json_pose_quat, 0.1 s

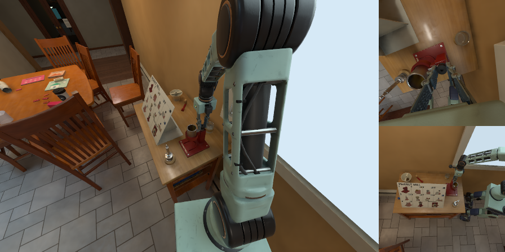R 474 -15 166, 0 0 -100, 26 -97 0, 26. Base. Head -8 48. Camera -2 124 699, 67 -9 -74, -13 -99 0
{"arm": {"position": [0.474, -0.015, 0.166], "rotation": [0.002, -0.992, -0.130, 0.002], "gripper": 0.026}, "base": [0.000, 0.000, 0.000], "head": [-0.134, 0.835]}

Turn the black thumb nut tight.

{"arm": {"rotation": [0.002, -0.998, -0.064, 0.002], "gripper": 0.000}}
